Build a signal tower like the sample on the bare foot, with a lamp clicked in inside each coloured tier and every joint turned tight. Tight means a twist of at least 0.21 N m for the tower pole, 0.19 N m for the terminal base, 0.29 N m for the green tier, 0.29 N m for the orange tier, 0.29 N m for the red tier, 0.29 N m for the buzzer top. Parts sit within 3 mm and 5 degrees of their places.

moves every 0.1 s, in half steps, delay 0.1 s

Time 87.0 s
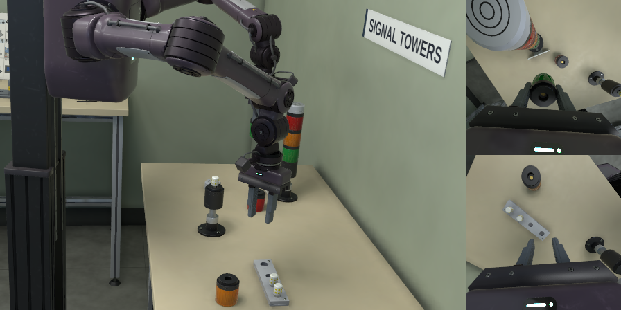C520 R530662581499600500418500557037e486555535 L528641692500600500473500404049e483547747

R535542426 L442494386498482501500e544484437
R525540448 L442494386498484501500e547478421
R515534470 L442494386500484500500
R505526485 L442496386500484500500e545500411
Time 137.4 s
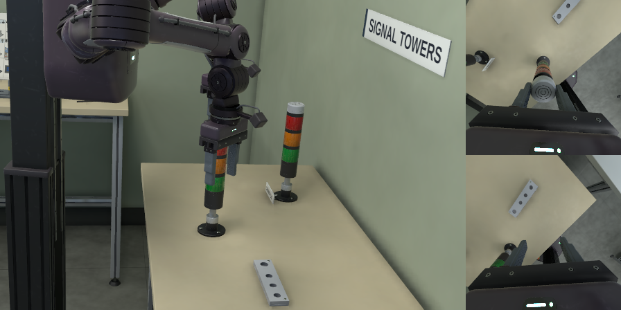C520 R504631567500600500443500418069e456542515 L501622634500600500435500424049e496526703

L497518502
L497512502
L498508504
L498506504499524498500
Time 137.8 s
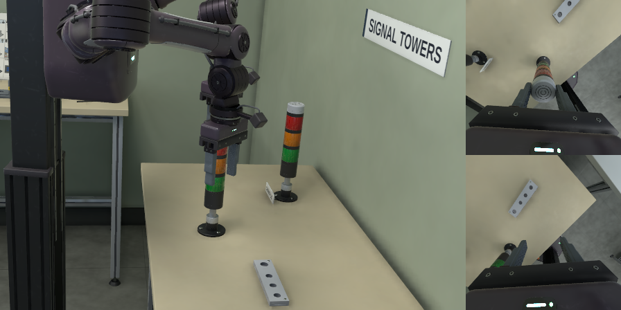C520 R504631567500600500443500418069e456542515 L501626634500600500435500424049e497528702

L497506502499566498500
L498506501500594500500e491480489
L499506503500602500500
L499506503500604500500
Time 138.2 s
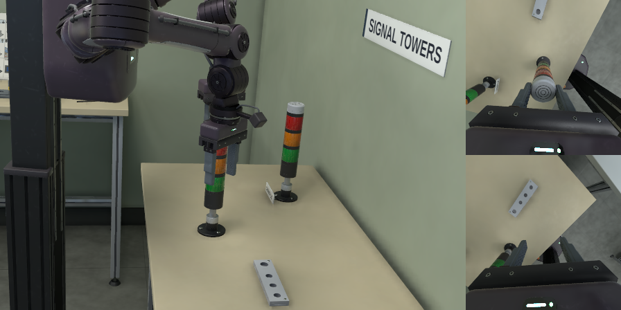C520 R504631567500600500443500418069e456542515 L501626634500600500406500466049e496525701

L497506502500604500500
L497506502500604500500e486476488
L498506504498604501500
L497504502498604501500
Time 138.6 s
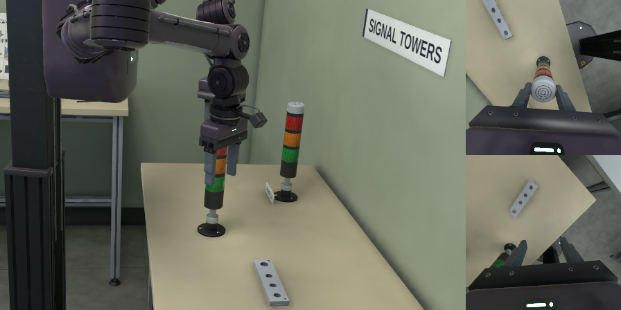C520 R504631567500600500443500418069e456542515 L501626634500600500410500543049e493520699

L497504502500606500500
L498504501500608500500
L497502502500610500500e481474479
L497502502500598500500
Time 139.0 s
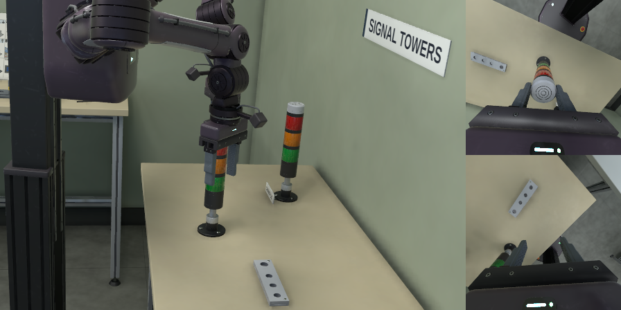C520 R504631567500600500443500418069e456542515 L501626634500600500464500593050e489515697

L498500501500574500500
L497500502500548500500
hold
hold
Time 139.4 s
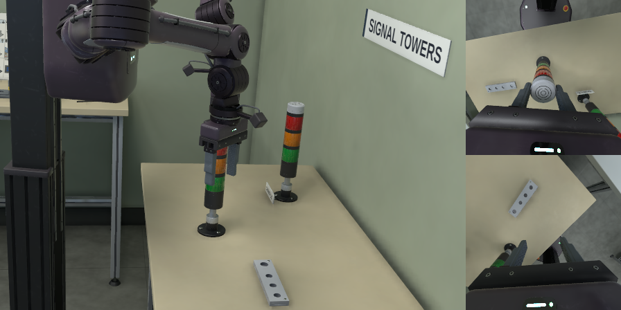C520 R504631567500600500443500418069e456542515 L501627634500600500509500600049e486511694

hold
L497500502500506500515
hold
hold
hold
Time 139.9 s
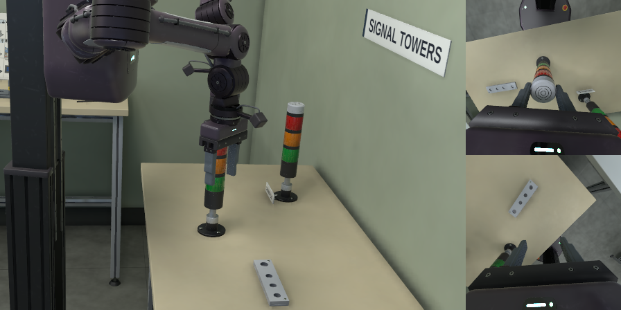C520 R504631567500600500443500418069e456542515 L501627634500600500510500600053e486511694

hold
hold
L499486503
L498466501
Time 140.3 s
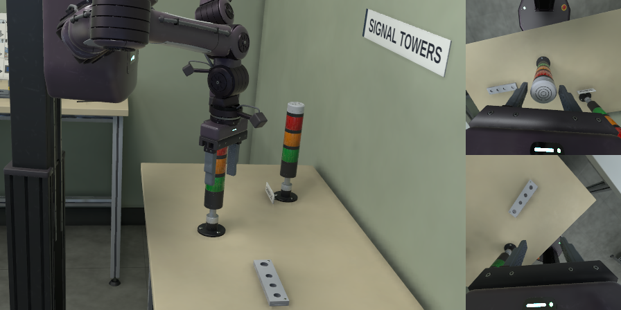C520 R504631567500600500443500418069e456542515 L501626634500600500511500599064e486511694

L497448506500494500504
L497440515500482500500
L500444532500474500500
L502462555500468500500
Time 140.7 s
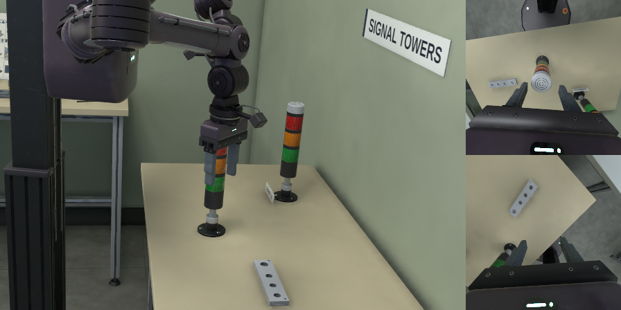C520 R504631567500600500443500418069e456542515 L501615636500600500503500600065e482507698

L505484579500460500500
L507506598500450500500e484508579
L508522612500442500500e484516586
L507532619500436500500
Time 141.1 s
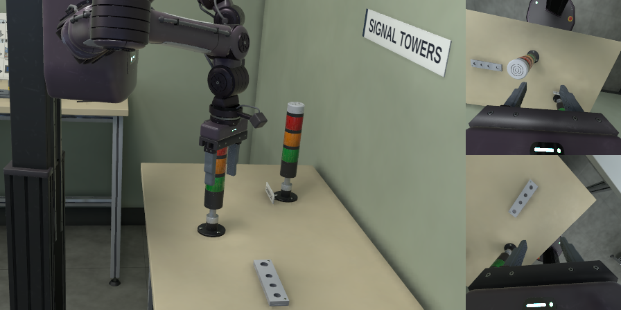C520 R504631567500600500443500418069e456542515 L503613654500600500469500595068e477506714

L506538620500434500500e493558606
L505540618500432500500e496590619
L506542620500434500500e482598611
L507542619502438499500e466592599
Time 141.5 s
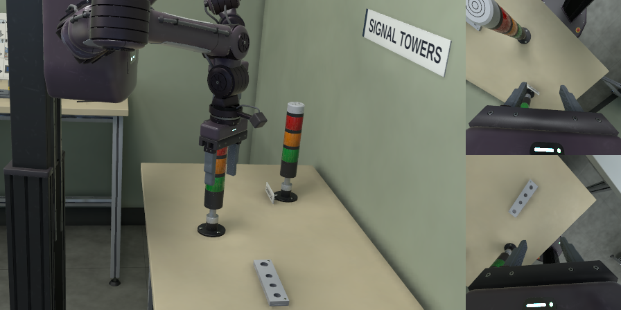C520 R504631567500600500443500418069e456542515 L505622680500600499426501567068e474519739

L506536608503448501500e457574577
L504530590503460501500e459552552
L503522568502474499500e465532532
L503514545
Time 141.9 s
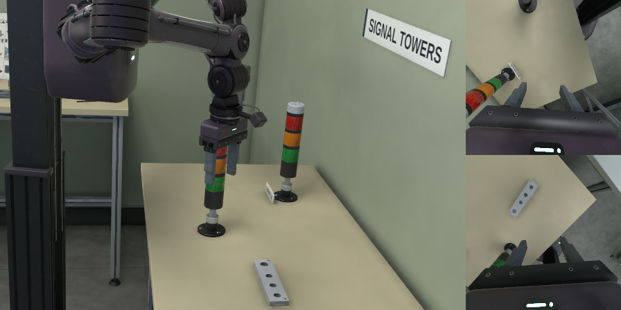C520 R504631568500600500443500418069e456542515 L506630702499600499407500536068e464536757

L503506524502498499500
hold
hold
hold
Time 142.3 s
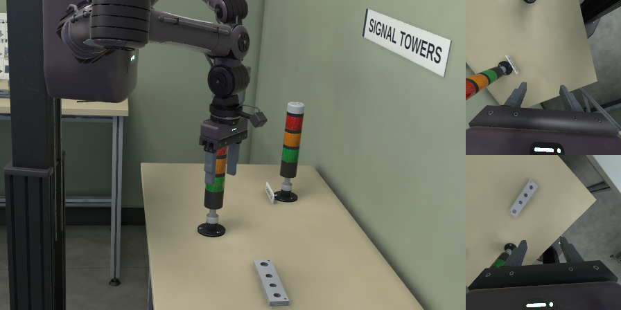C520 R504631568500600500443500418069e456542515 L506631707500600500406500534068e460539760

hold
hold
hold
hold
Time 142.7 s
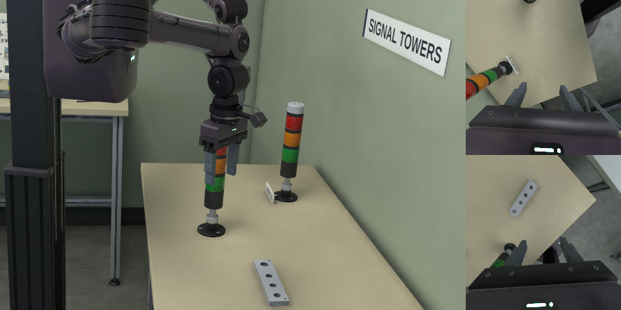C520 R504631568500600500443500418069e456542515 L506631707500600500406500534068e461539760

hold
hold
hold
hold
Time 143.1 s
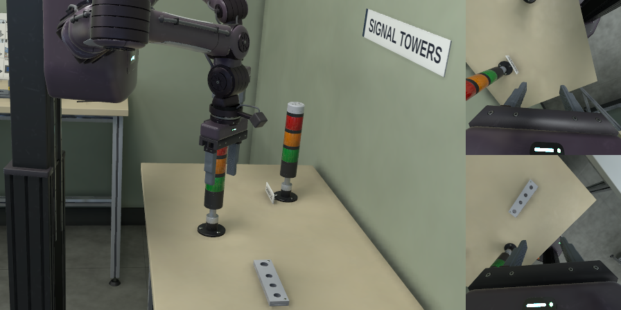C520 R504631568500600500443500418069e456542515 L506631707500600500406500534068e461539760

done
